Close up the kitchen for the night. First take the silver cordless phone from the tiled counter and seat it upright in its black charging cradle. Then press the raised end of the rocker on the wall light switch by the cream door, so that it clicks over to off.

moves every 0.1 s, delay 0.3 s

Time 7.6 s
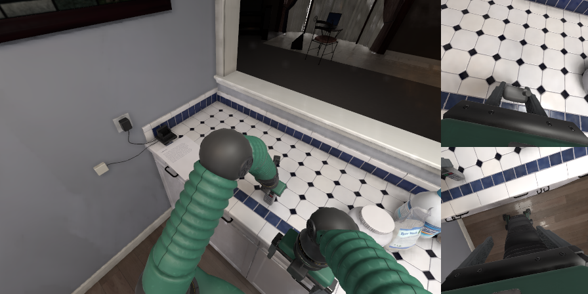C545 R552647278500600500565500424110e542544208 L570682362534589531568500426047e510562306 E549545

hold
hold
hold
hold
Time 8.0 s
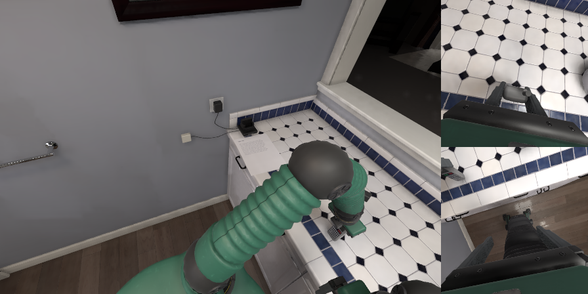C546 R569647251500600500525500403110e530544193 L622682320544589513529500404047e544561295 E575546

hold
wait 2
L499491499
L499484499
L499479500
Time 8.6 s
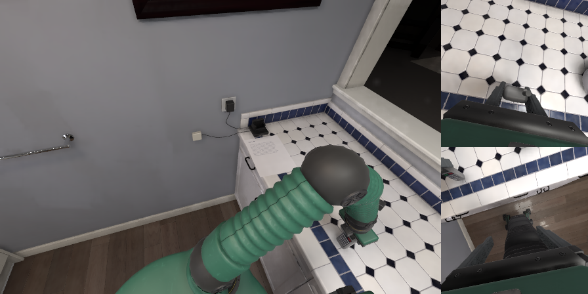C546 R570647249500600500522500402110e528544192 L626682315544589511525500403047e546561294 E577546

L500478500501499500500
L499479503501498500500
L498482506500497500500
L497484511500494500500
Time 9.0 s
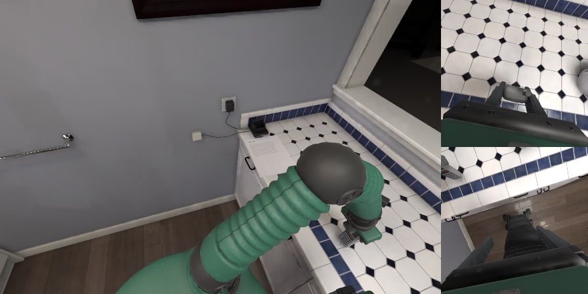C546 R569647249500600500522500402110e528544192 L625676315544589511525500403047e543559293 E577546

L495485515500490500500
L494486519500487500500
L492488521500486500500
L492490523501485500500
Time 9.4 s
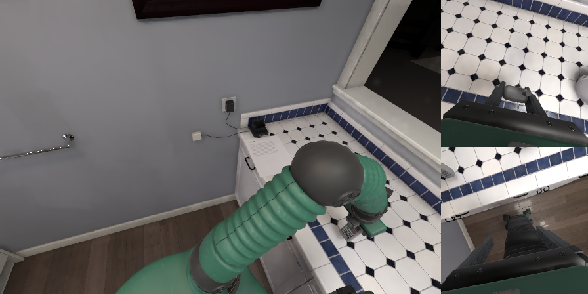C546 R569647249500600500522500402110e528544192 L625669319543589514532500405047e540556291 E577546

L492492524501485500500
L493494524500486500500
L493495524500487500500
L493496524501487500500
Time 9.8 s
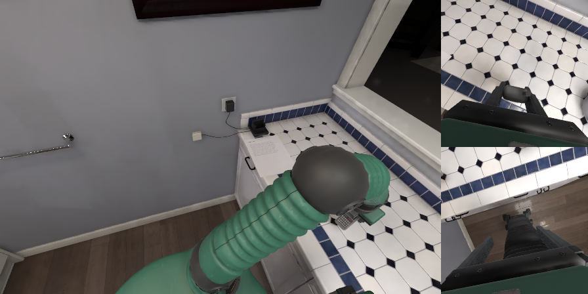C546 R569647249500600500522500402110e528544192 L622665330538589524554500416047e540555287 E577546

L492497523501487500500
L493497522501488499500
L492496523500488500500
L492495523500488500500
